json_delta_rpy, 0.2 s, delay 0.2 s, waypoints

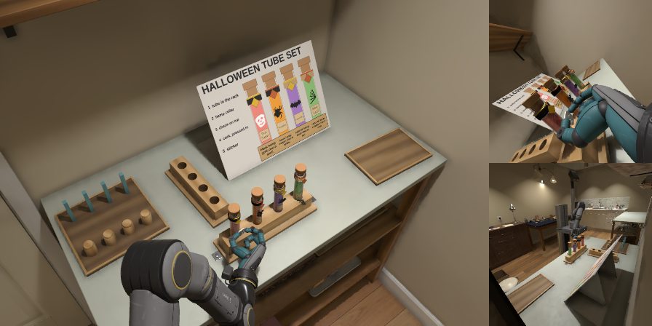R 385 -375 106, 99 -14 -4, -14 -99 -4, 7, tips 15 24 91, 15 51 92, 5 36 58. Base. Camera -72 -62 960, 55 -39 -74, -58 -82 0

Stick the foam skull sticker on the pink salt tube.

{"arm": {"position": {"x": 12.4, "y": -1.0, "z": -1.9}, "rotation": {"roll": -0.3, "pitch": 0.6, "yaw": 0.2}, "grip": 0.05, "thumb": {"thumb_x": -0.3, "thumb_y": 0.9, "thumb_z": -0.8}, "index": {"index_x": 0.5, "index_y": -3.4, "index_z": -1.6}, "middle": {"middle_x": 0.0, "middle_y": 0.0, "middle_z": 0.3}}, "base": {"forward": 0.1, "left": 0.1, "turn_left": 0.0}}
